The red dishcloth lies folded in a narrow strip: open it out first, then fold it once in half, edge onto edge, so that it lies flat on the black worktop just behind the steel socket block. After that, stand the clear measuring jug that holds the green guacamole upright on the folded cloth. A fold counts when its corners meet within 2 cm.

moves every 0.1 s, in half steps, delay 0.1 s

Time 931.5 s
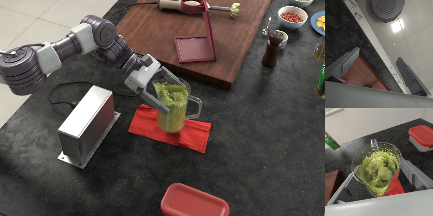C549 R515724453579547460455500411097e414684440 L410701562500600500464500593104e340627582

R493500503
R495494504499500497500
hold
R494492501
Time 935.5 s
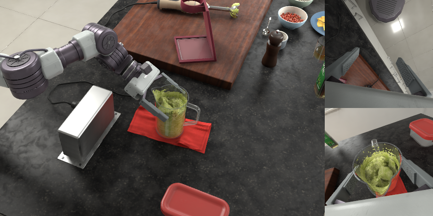C549 R515731453578547460454501411103e415687440 L409701562500600500464500593104e340627582

R497500501
R488494504
R477486511
R463476517
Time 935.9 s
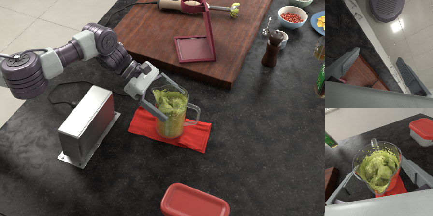C549 R514732453578547460454500411104e415687440 L410701562500600500464500593104e341627582

R455470524e498476508
R444456529e493452515
R436444531e484422523
R433436510501500503500e467410508
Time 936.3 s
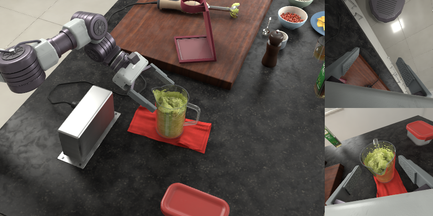C549 R505725458579547460455501411104e414682440 L410701562500600500464500593104e341627582

R436436482e452418487
R442440453503500507500e439434462
R450446436504498509500e437458447
R455446428504498509500e438484436
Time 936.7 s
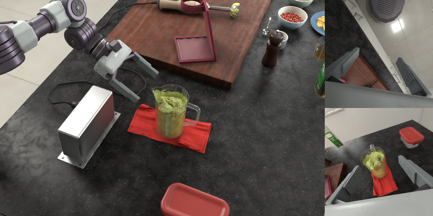C549 R493713454578549461455500410104e405666437 L409701562500600500464500593104e341627582

R456448431502498508500e445498438
R455448432502498508500e443500444
R458448439503496507500e444494454
R472466462502498504500
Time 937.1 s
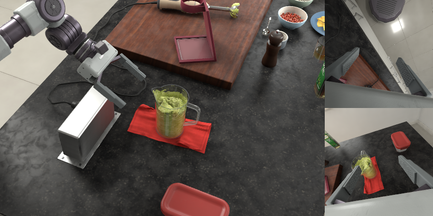C549 R484702440576555464458500409104e392664424 L410701562500600500464500593104e341627582

R486484484
hold
hold
R499498502
